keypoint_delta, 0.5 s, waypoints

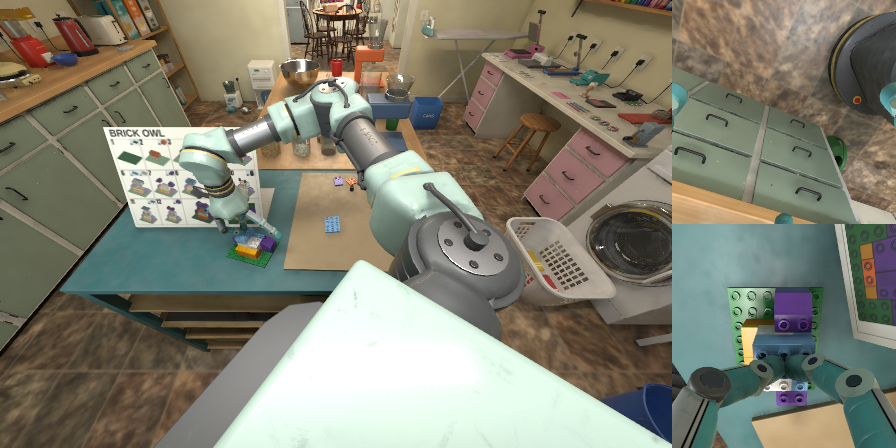R -259 494 390, 0 100 1, 73 -1 68, 70, tips 0 -8 146, 7 4 147, -98 57 126. L -521 341 -226, 0 100 0, 59 0 81, 142, tips 0 82 147, 71 -41 147, -71 -41 147. Base. Head -54 50. Camera 1436, 0 77 64, 100 0 0

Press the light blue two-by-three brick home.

R500513499503500503497500497t500499501i499498501m500499500 L501500500499500501499499501 B500500500
